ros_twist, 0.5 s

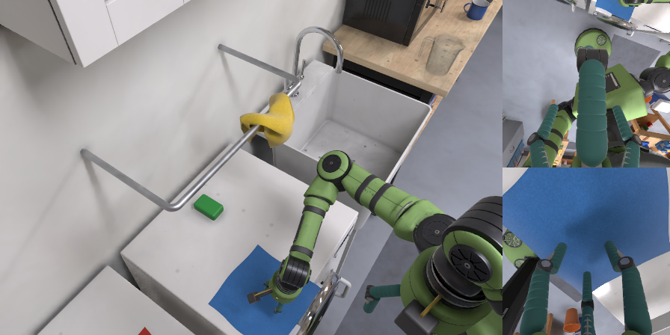R 381 -295 899, 12 -12 -99, 70 -70 17, 62. L 285 -14 1492, 0 0 -100, 0 -100 0, 102. Camera 521 117 2033, -10 -62 -78, -99 16 0

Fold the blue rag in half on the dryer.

right_twist: {linear: {x: -0.097, y: 0.097, z: -0.003}, angular: {x: -0.41, y: -0.42, z: -0.02}}
right_gripper: {position: 0.057}
left_twist: {linear: {x: 0.000, y: 0.000, z: 0.000}, angular: {x: 0.00, y: 0.00, z: 0.00}}
left_gripper: {position: 0.102}
